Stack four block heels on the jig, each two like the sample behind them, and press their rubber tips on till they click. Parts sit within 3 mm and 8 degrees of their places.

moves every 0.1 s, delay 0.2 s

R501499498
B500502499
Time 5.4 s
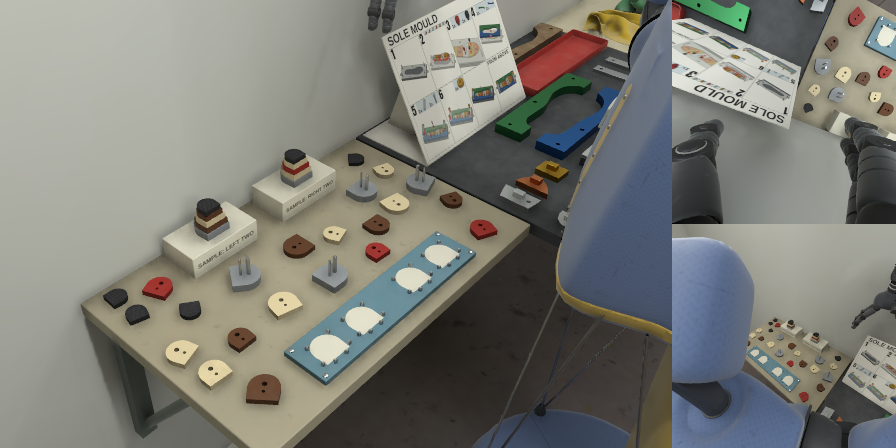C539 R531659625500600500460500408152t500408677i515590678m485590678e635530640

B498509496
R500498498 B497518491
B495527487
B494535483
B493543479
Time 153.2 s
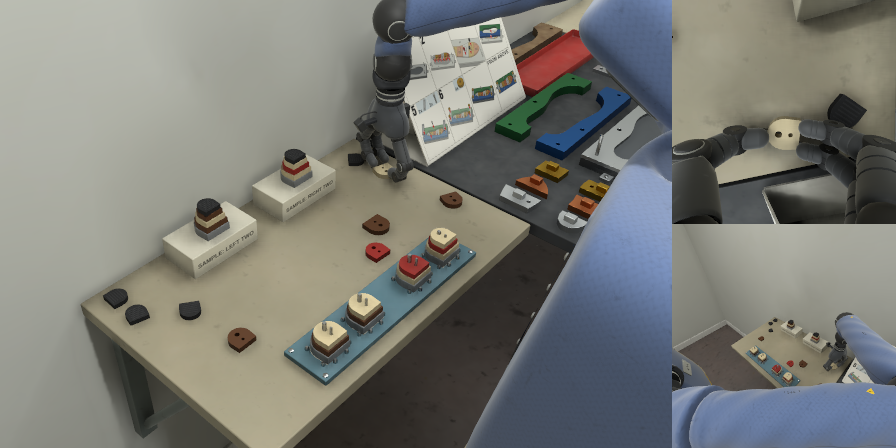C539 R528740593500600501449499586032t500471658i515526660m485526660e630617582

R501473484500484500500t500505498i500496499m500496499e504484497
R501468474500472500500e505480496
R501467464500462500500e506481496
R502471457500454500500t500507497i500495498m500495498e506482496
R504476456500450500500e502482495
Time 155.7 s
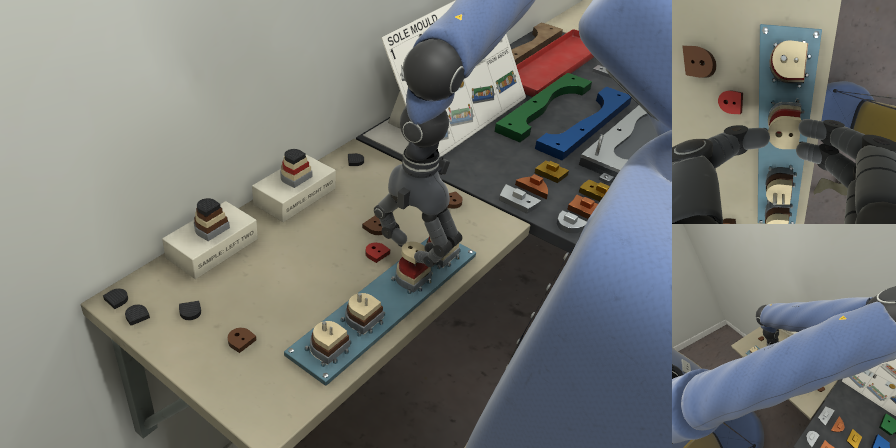C539 R535723505501600500575500434032t500472659i515526660m485526660e604590573

R499499498
hold
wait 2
R500499499
R500500499500501500500
R499501499
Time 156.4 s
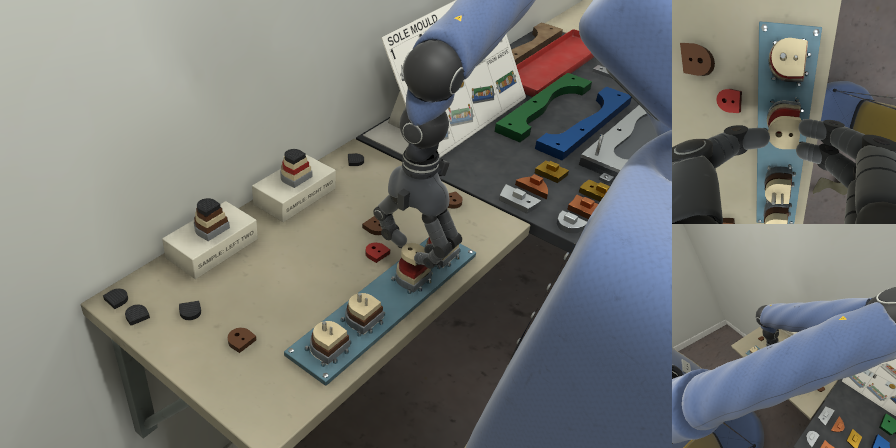C539 R535723505501600500575499434032t500472659i515526660m485526660e604591573

R499501499
R500502499
R500502499
R500502499
R500502498
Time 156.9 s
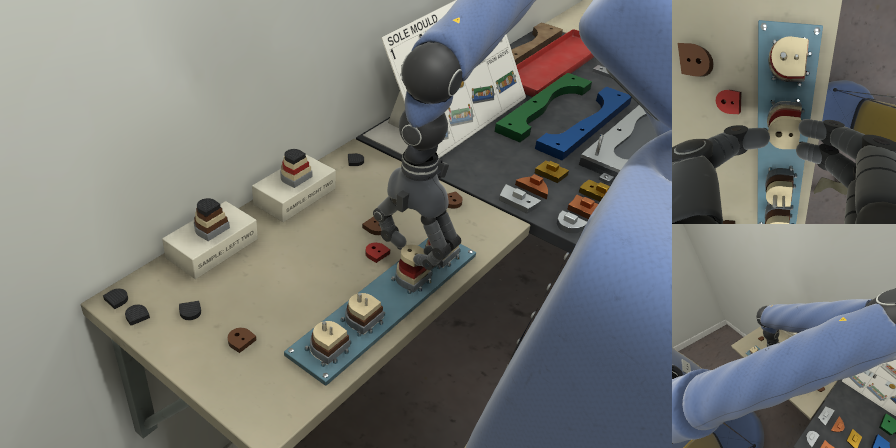C539 R535724505501600500575499433032t500472659i515526660m485526660e603592573

R500503498
R500504499
R500504499
R500504499
R500503499
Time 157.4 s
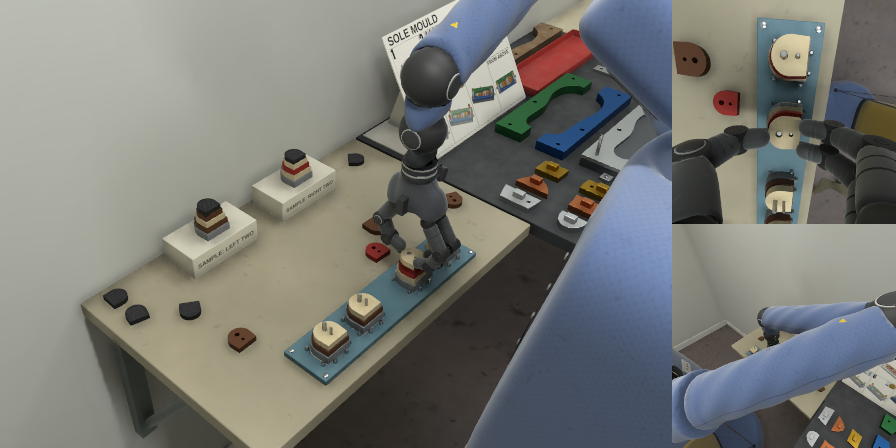C539 R535727505501600500575499433032t500472659i515526660m485526660e603594574

R500502499
R500501499
hold
hold
Rt500504498i500496499m500496499
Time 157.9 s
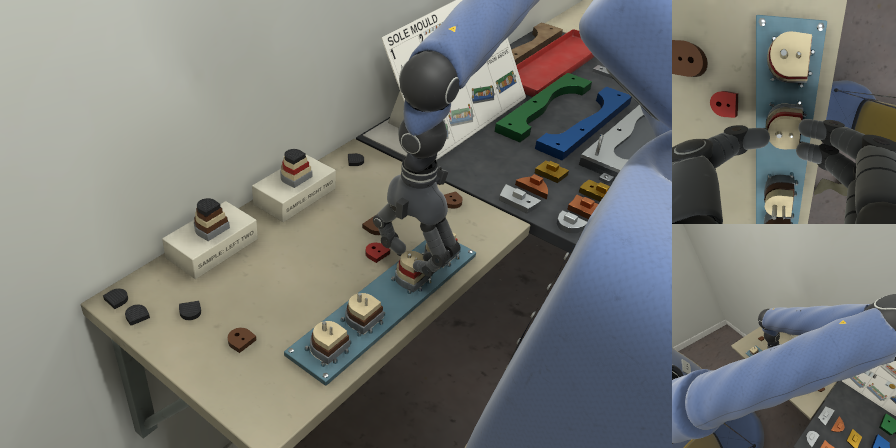C539 R535728505501600499575499433032t500472659i515526660m485526660e602595574

R500499499t500501500i500499500m500499500
R501498499500501500500t500498500i500502500m500502500
R502496500500502500500t500497500i500503500m500503500
R504490506500507500500t500495500i500505500m500505500
R506486513500515500500t500495500i500506500m500506500e526493501
R510487523500527500500e538496503
R514492533500537500500e547504505
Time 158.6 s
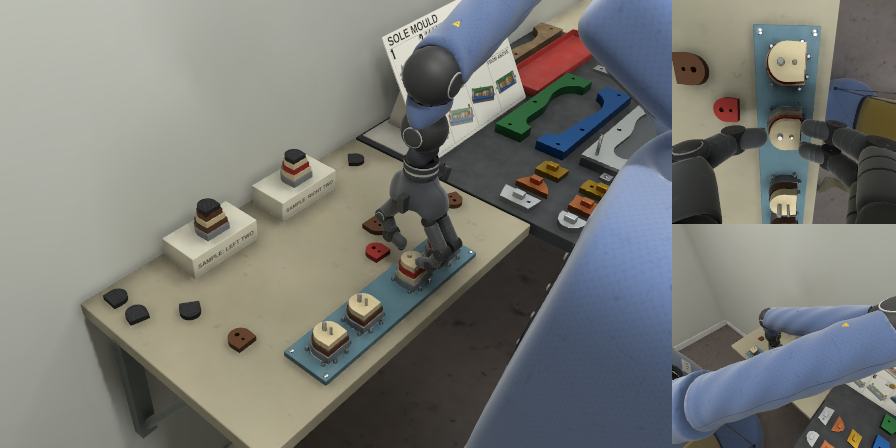C539 R537725508501600499566499425041t500467659i515531660m485531660e608593575

R519496542500545500500e557511506
R523499546500549500500e559516504
R524502548501550499500e557517503
R522504548501549499500e550517501
R521507548501549499500e547519500
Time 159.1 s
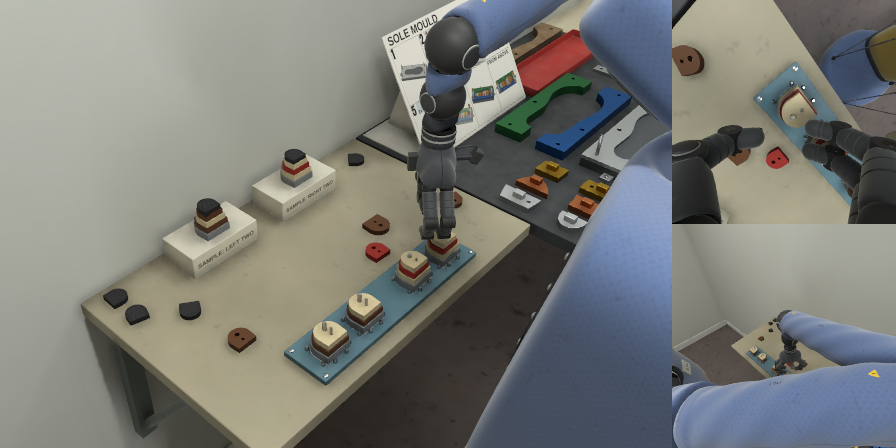C539 R547723531500600498491498400045t500465659i515533660m485533660e636598577

R521510548501550500500e544520498
R520512547501549500500e539520497
R519512546501547500500e532520497
R516512540501541499500e524517498
R514511532501532499500e518513498
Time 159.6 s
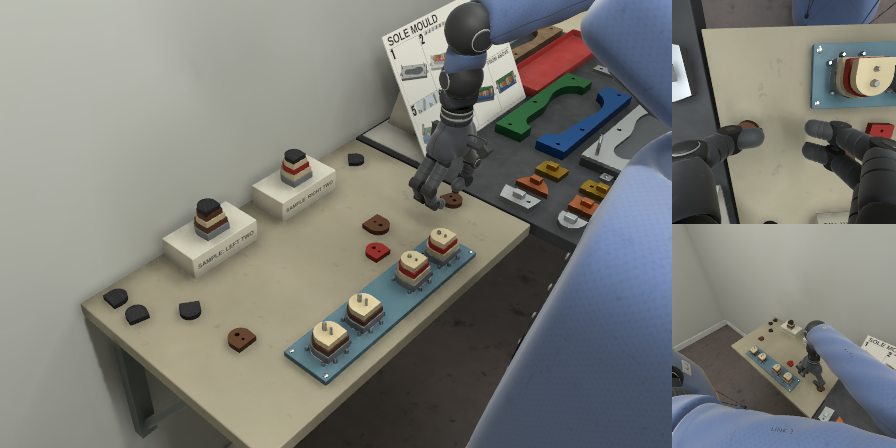C539 R557729557499600498416498446045t500465659i515533660m485533660e658608576

R509510520502520500500
R504508509502510500500
R501506502
R500503499501501500500
R500501499
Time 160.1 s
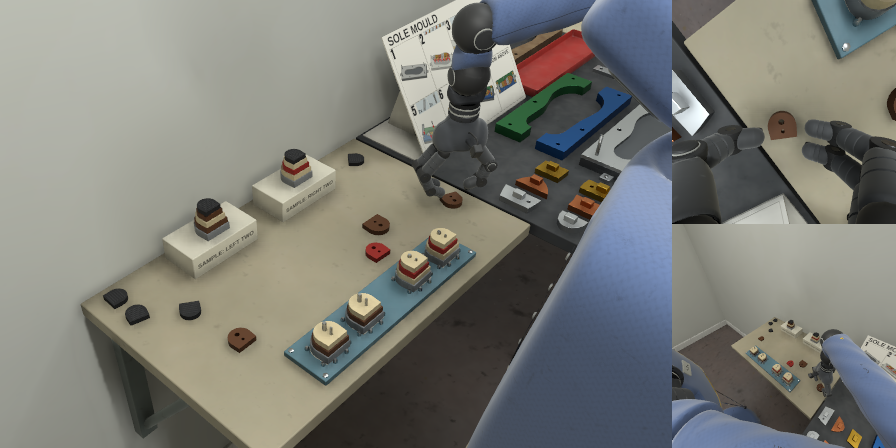C539 R562735568499600499402499478045t500465659i515533660m485533660e663612576

R500500499
hold
R500499499
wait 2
R499502498
R499506498500499500500
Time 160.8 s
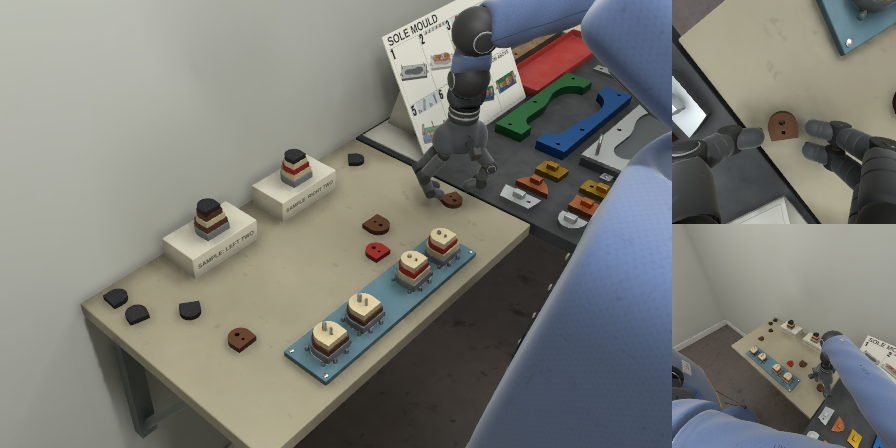C539 R562736568499600500402499478045t500465659i515533660m485533660e663613576

R499508498
R499507498
R499504498
R500501499
hold
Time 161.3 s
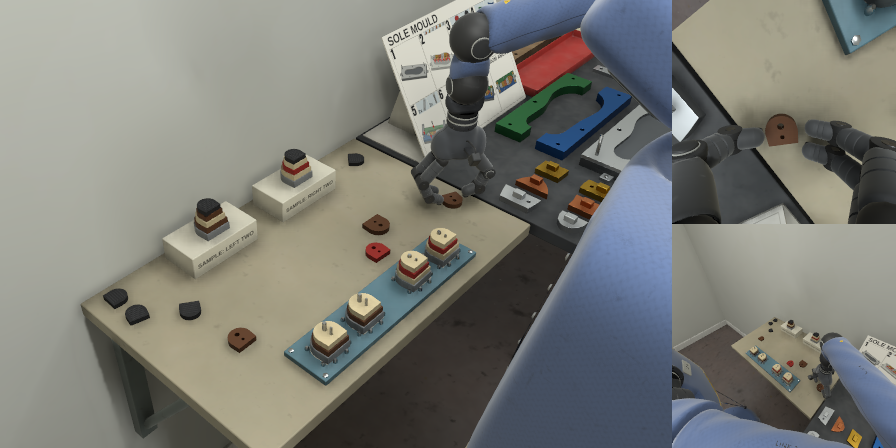C539 R561740568499600500403499478045t500465659i515533660m485533660e662614577

hold
hold
Rt500503500i500495500m500495500
hold
Ri500495500m500495500
Rt500506500i500495500m500495500
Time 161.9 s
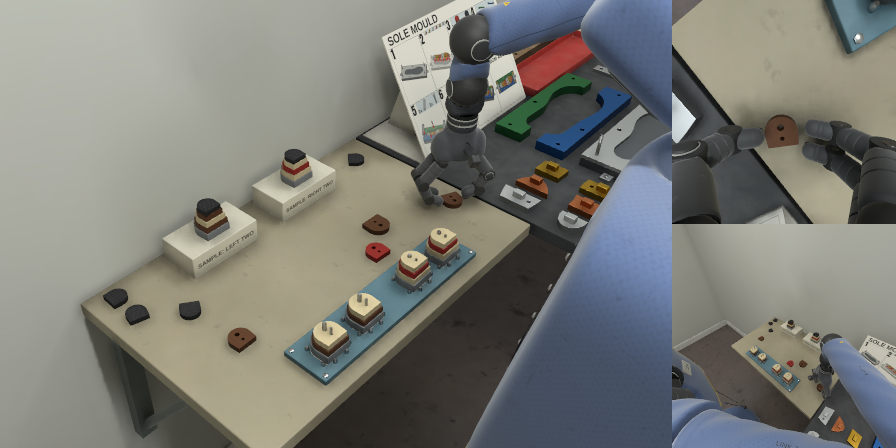C539 R561740568499600500403499478042t500467659i515531660m485531660e662615577

Ri500495500m500495500
Ri500495500m500495500
Rt500499499i500499499m500499499
Rt500502498i500497498m500497498
Rt500505496i500496497m500495497
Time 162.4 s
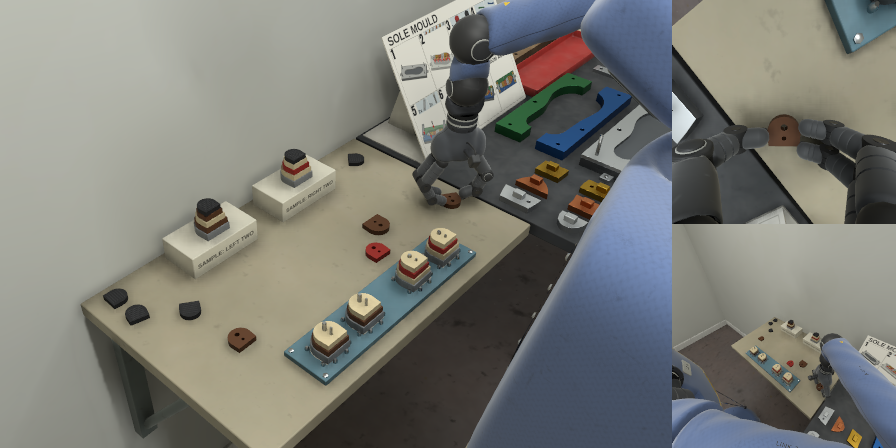C539 R561740568499600500403499478033t500470659i515525660m485526661e662614577

Rt500508497i500495498m500494498
hold
Rt500509497i500494498m500493498
hold
Rt500508496
hold
R499496498500499500500
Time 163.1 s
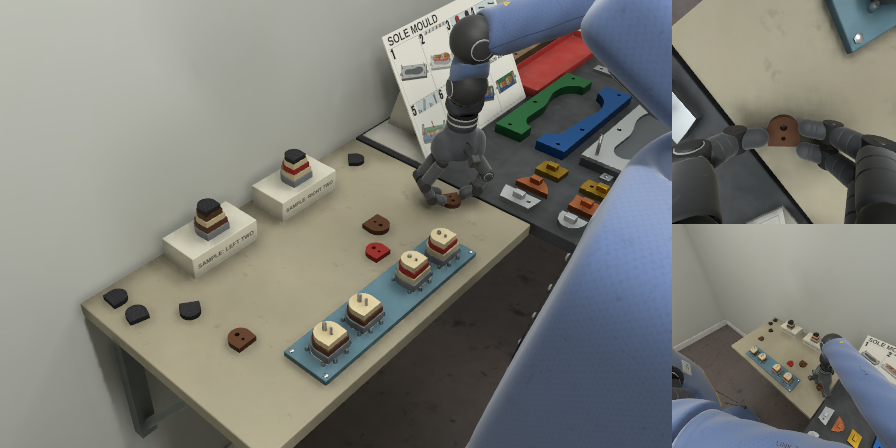C539 R561740568499600500403499478033t500471659i515526660m485526661e662614577

R498490496500497500500
R495483491500490500500
R491477484500480500500e492486499
R487473475500470499500
R481470466500461500500
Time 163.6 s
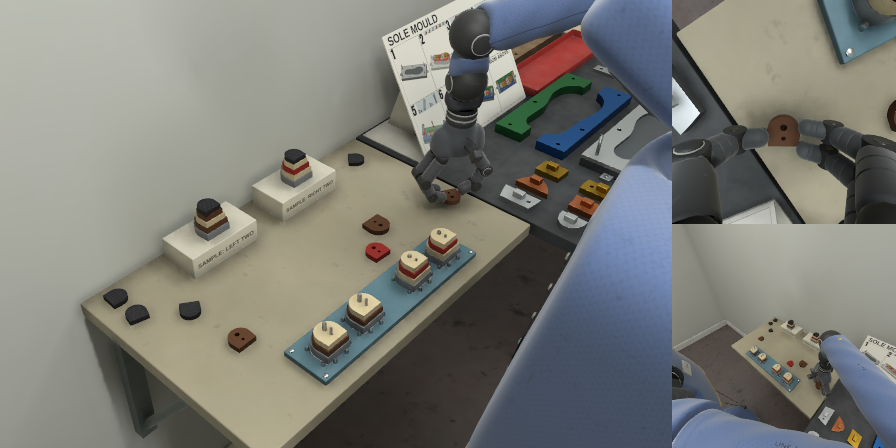C539 R559734564499600500407499463033t500471659i515526660m485526661e661611576

R478474459500455500500e473480501
R477479458500452499500e467480502
R477484458499452499500e464481501
R479489457499452500500e466485500
R480492457499451500500e462486499
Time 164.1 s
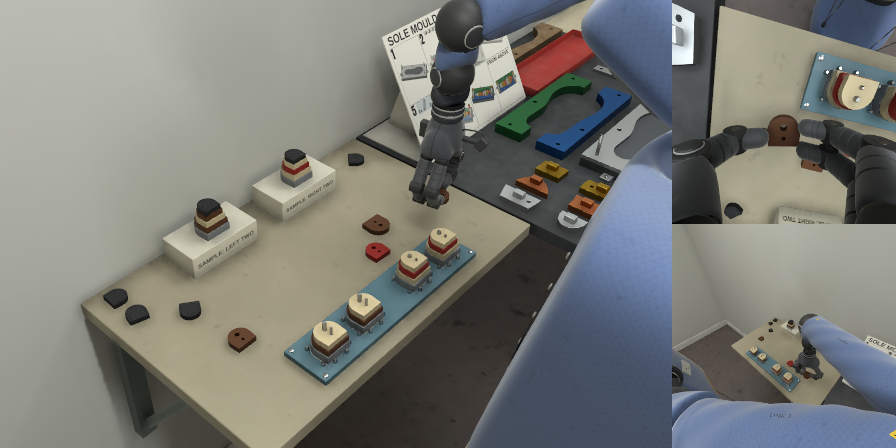C539 R548722544500600500464500407033t500471659i515526660m485526661e644599577

R479494457499451500500e460488499
R477496458499451500500e457490498
R478498459500452500500e457493498
R477499459500452500500e454493496
R476500459499452500500e452492493
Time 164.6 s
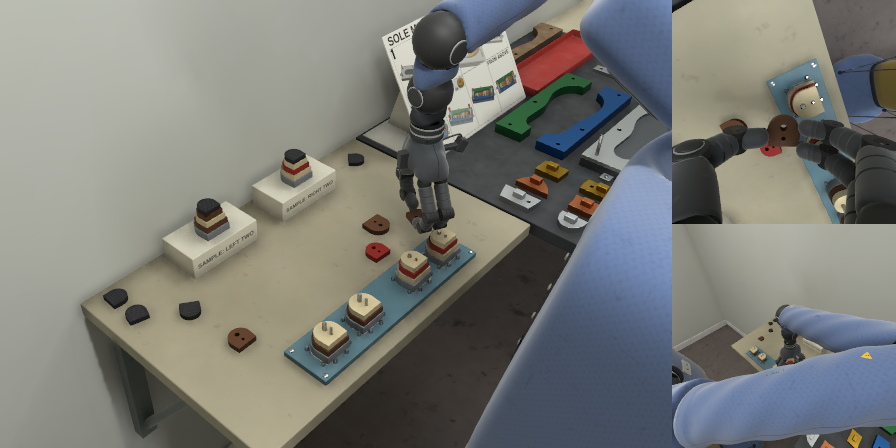C539 R537720522501600500551499414033t500471659i515526660m485526661e620591575

R477500460499452500500e455493492
R477500459499451501500e455495490
R478500460499452501500e456496488
R477500460499452500500e454496486
R477500461500453500500e454497484
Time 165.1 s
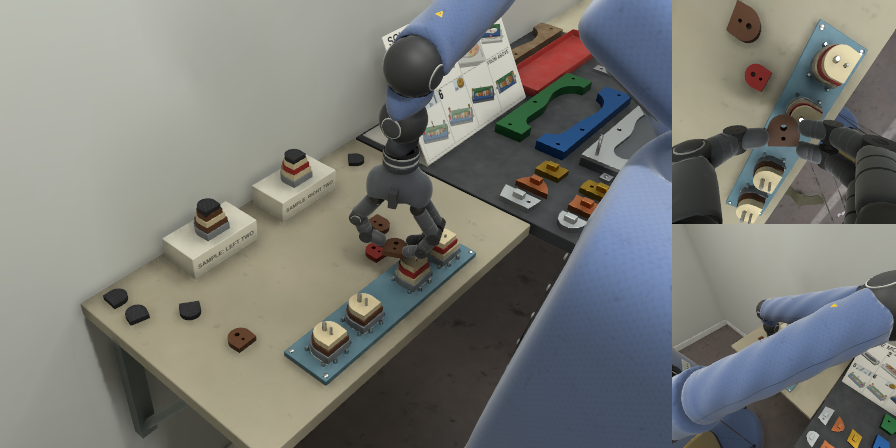C539 R525721501501600500599499488033t500471659i515526660m485526661e592586568

R479500461500453500500e456497483
R482500465499458500500e463498484
R484500471499465500500e471498487
R489500480499476501500
R494501488500487501500
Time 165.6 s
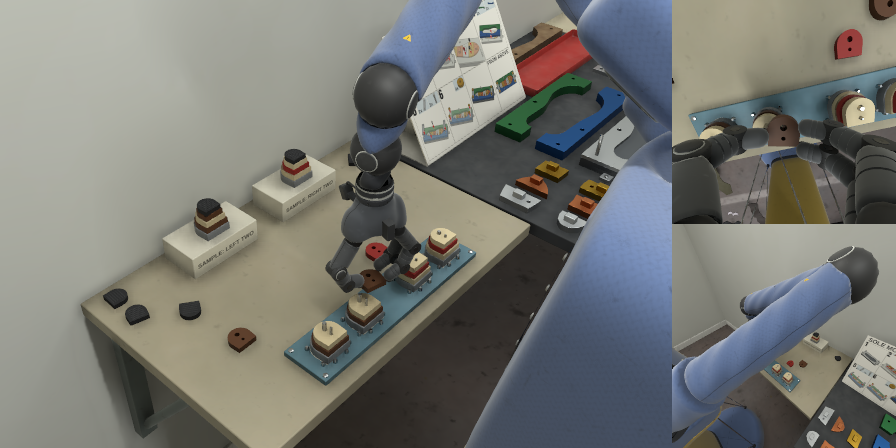C539 R515722482502600501578498562033t500471659i515526660m485526661e568583558

R498501494500495501500
R500501497
R500501498
hold
hold
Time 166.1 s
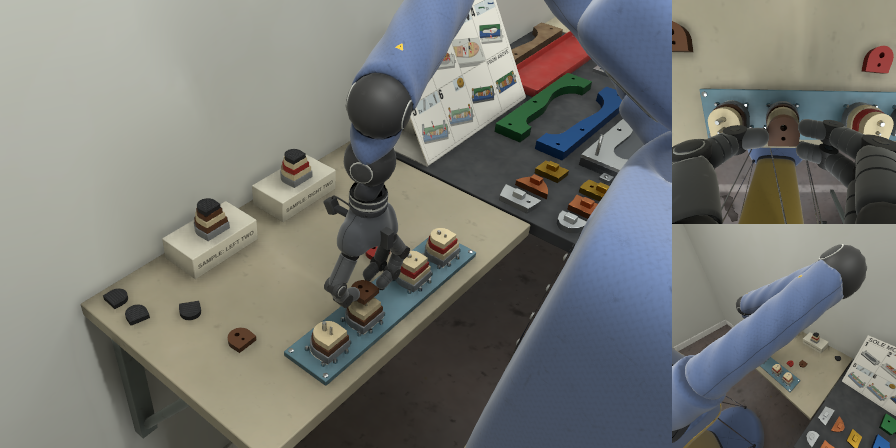C539 R513723479500600501570499571033t500471659i515526660m485526661e565584557

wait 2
R500501498
R499502498
R499502498
R500501498
R500501498
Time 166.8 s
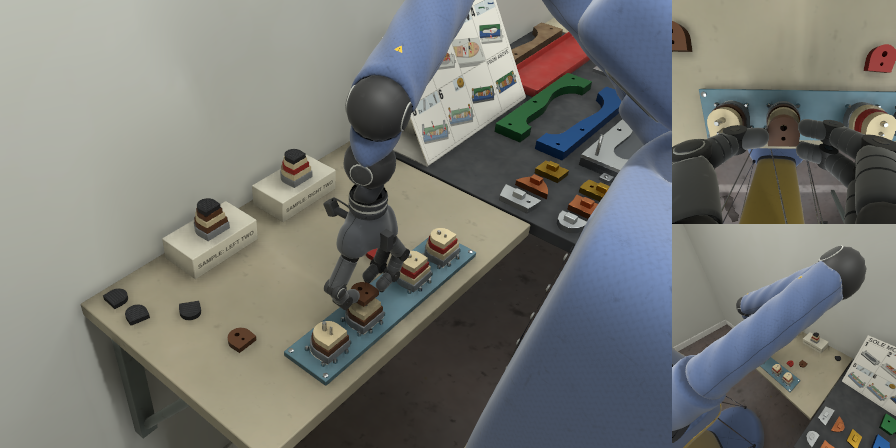C539 R513724479500600501570499571033t500471659i515526660m485526661e564585557

R501502498
R501503498
R501503498
R500503499
R500504499
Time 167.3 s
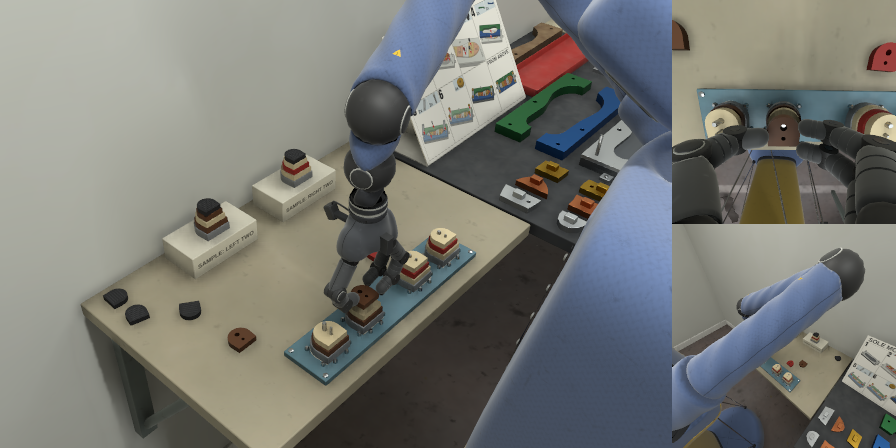C539 R513725479500600501570499571033t500471659i515526660m485526661e563586557

R500504499
R500503499m500492496
R500503499
hold
hold
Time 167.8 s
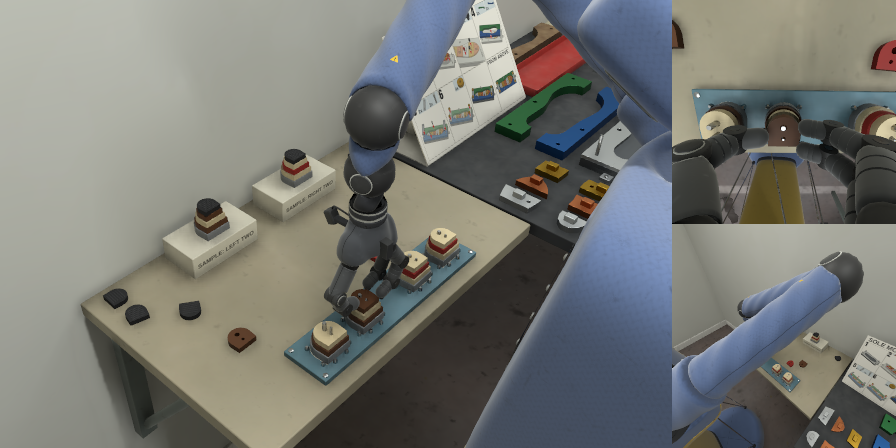C539 R513728479500600501570499571033t500471659i515526660m485526661e562588557

Rt500506498i500495499m500494498
R500499499t500502499i500498499m500498499
R499497499t500499500i500501500m500501500
R497494498500502500500t500498500i500503500m500503500
R490488496500508500500t500496500i500504500m500504500
R481485494500516500500t500497500i500505500m500504500e494491492
R467490491500528499500t500499500
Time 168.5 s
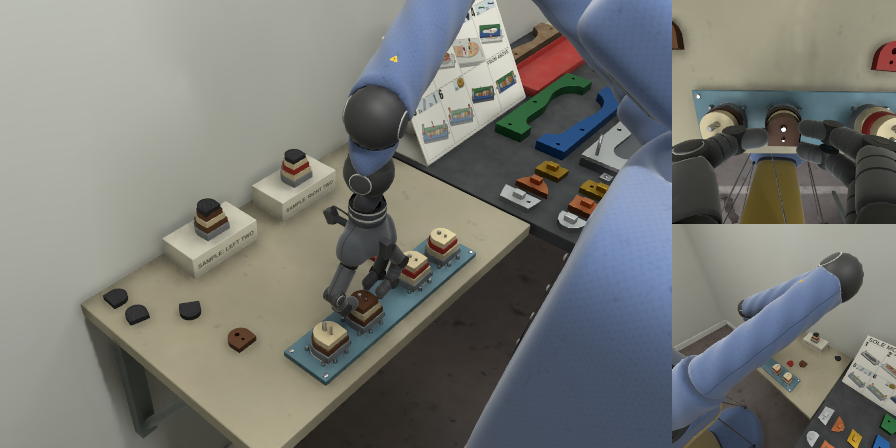C539 R512726479500600501572499569036t500469659i515527660m485528660e562587557

R454496488500539500500
R445503488500547500500
R442507490500549500500e464520484
R440512489501550500500e462524483
R439516487501549501500e461529481
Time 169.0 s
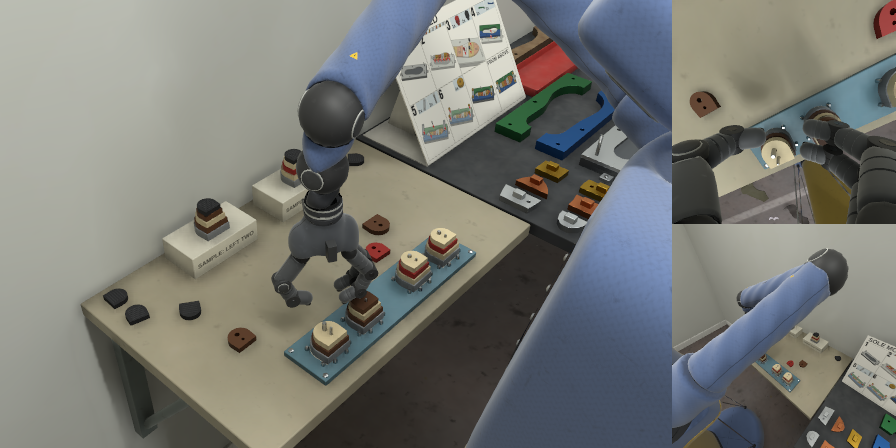C539 R490724474502600500599498511041t500467659i515531660m485531660e547591549

R446517489501543501500e466529483
R457514492501535501500
R473512495501522502500
R487510497501511502500
R496508498
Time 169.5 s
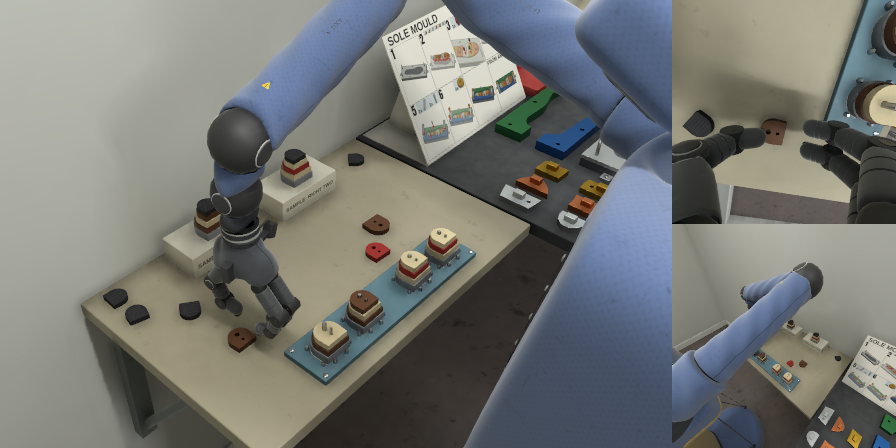C539 R462732469502600499579497438041t500467659i515531660m485531660e530604540

R499506498500501501500
R499504499
hold
hold
hold
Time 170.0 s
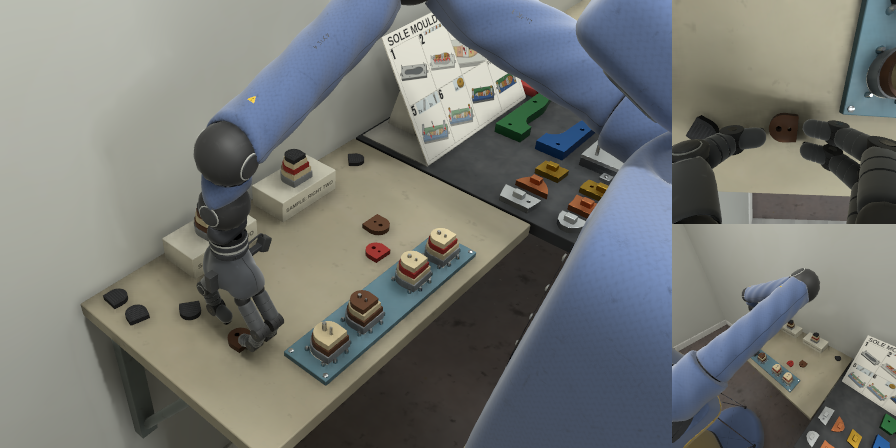C539 R460736469501600499575499434041t500467659i515531660m485531660e529607539

R500503498
R500507498
R500509498
R500508498
R500504499
R500501499
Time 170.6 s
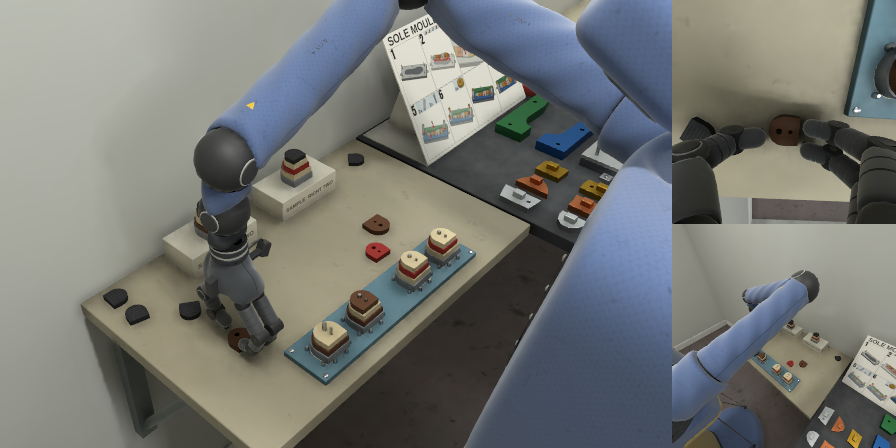C539 R460739468501600499575499434041t500467659i515531660m485531660e528609539

hold
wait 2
Rt500507500i500495500m500495500
hold
Ri500495500m500495500
Rt500500499i500499500m500498500
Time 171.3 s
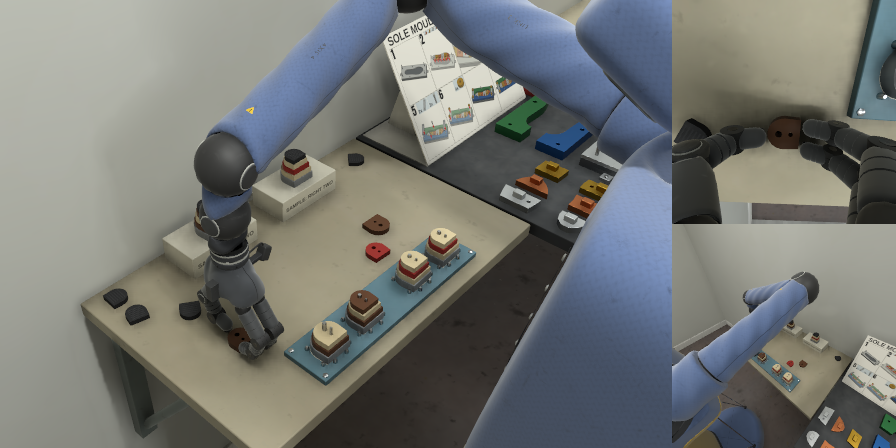C539 R460740468501600499575499434035t500471659i515529660m485529660e528610539

Rt500501498i500498499m500498499
Rt500504497i500496498m500496498
Rt500503498i500497498
Rt500505498i500496498m500495498
Ri500495499
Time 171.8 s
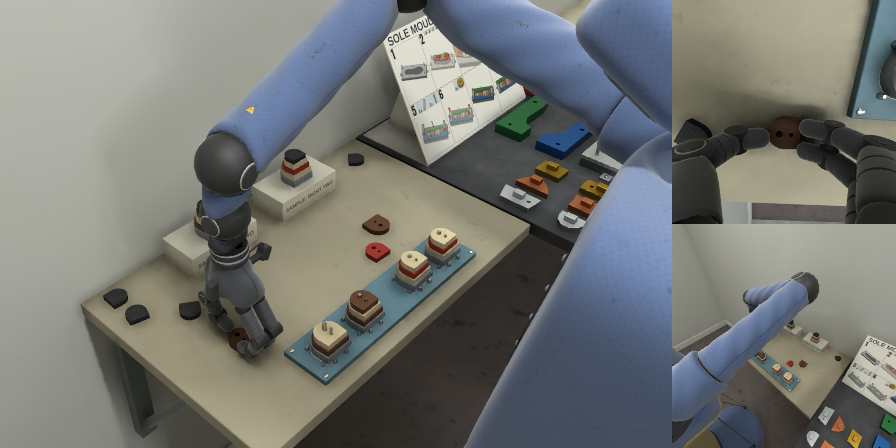C539 R460740468501600499575499434032t500472659i515527660m485527660e528610540

Rt500506497
R501497499t500507497i500495498m500494498
R501493498
R507484498t500508497i500494498m500493498
R515474497e512480505
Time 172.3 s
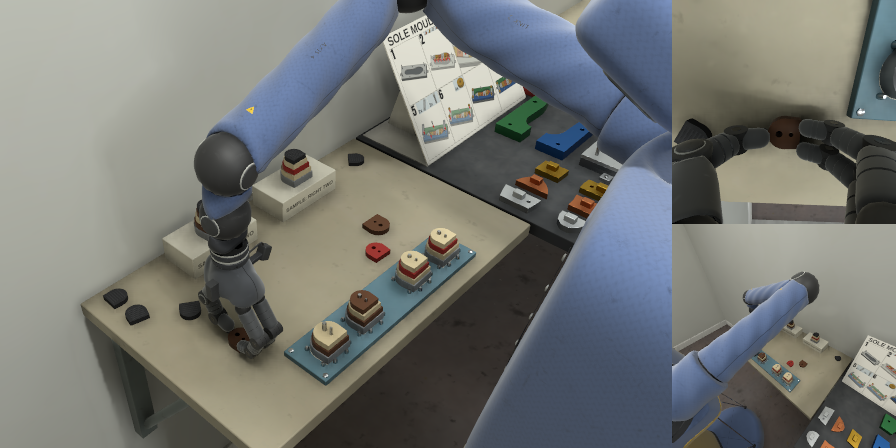C539 R460740468501600499575499434032t500472659i515527660m485526660e529609540

R529467495e519477510
R544465491e524477513
R554470489500501499500e526481515
R557478489500501499500e526485516
R553487490e522492514
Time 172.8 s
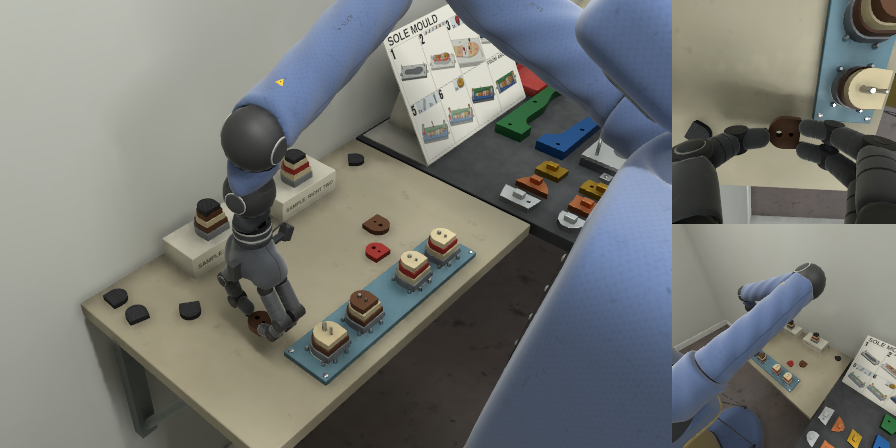C539 R475725466500600500575500434032t500472659i515527660m485526661e539597545

R541495492e515497510
R527501493
R513503495
R505504497
hold
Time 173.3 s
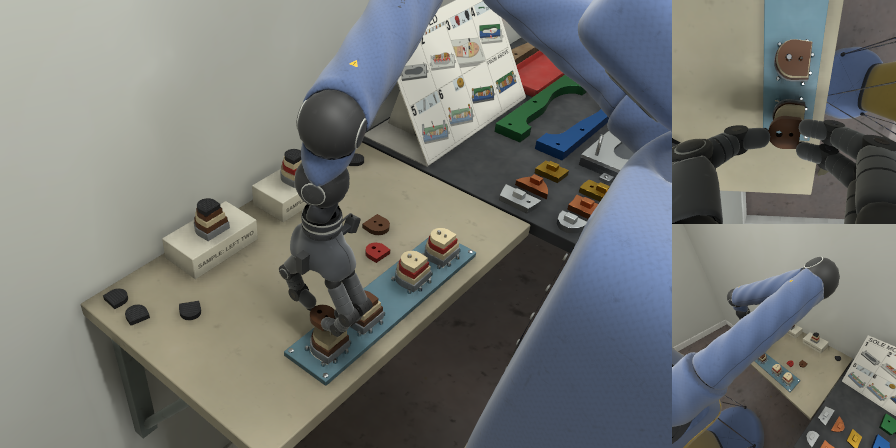C539 R497721463500600500574500433032t500472659i515527660m485526661e546595549

R500501499
R499500499
hold
hold
hold
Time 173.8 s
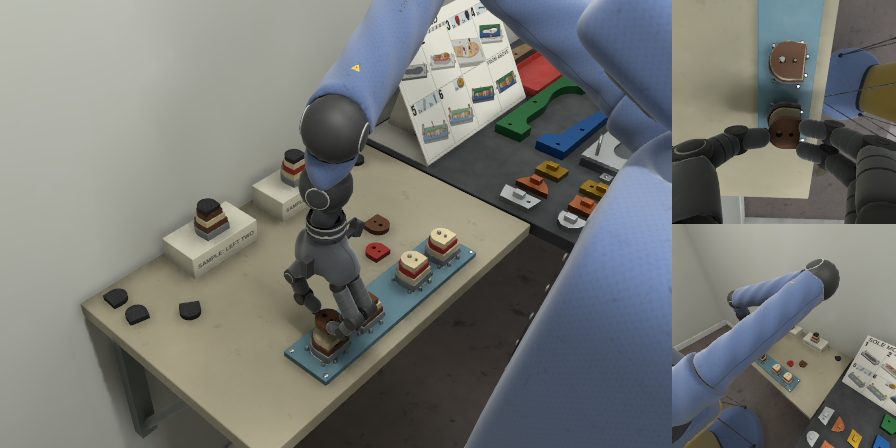C539 R497723463501600499574499433032t500472659i515527660m485526661e545596550

R500500499500501500500
R501501499
R500501499
R500501498
R500502498
R500503499
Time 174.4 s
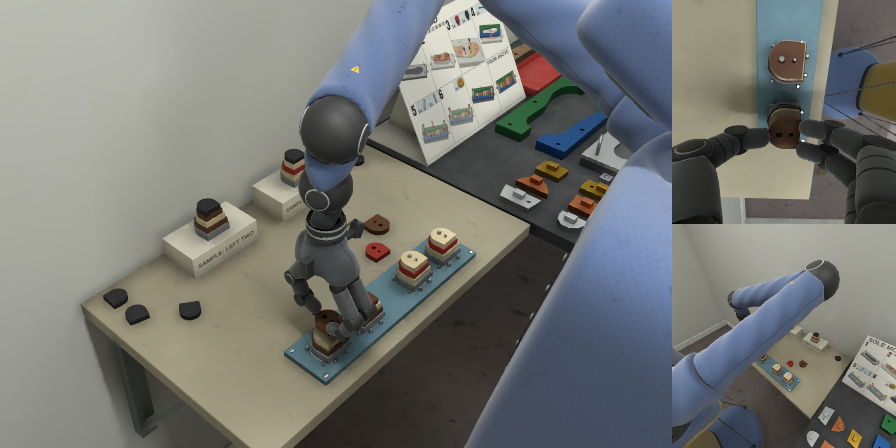C539 R497723463501600499574499432032t500472659i515527660m485526661e545596550

R500503499
R500504499
R500504499
R500504498
R500504498
